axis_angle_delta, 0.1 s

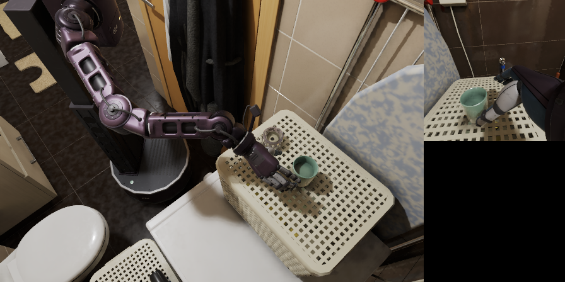R 676 -505 352, 74 13 -66, 34 -92 19, 81, tips 13 -10 103, 17 86 105, 4 89 105, -10 90 102, -24 88 86. Camera 536 -828 1011, -7 51 -86, 100 7 -4

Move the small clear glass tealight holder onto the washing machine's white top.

position: -1.8 0.9 1.2; rotation: -0.45 0.64 0.62 11.3; thumb: 0.0 0.0 0.0; index: 0.0 0.3 -0.2; middle: 0.0 0.0 0.0; ring: 0.0 0.0 0.0; little: 0.0 0.0 0.0
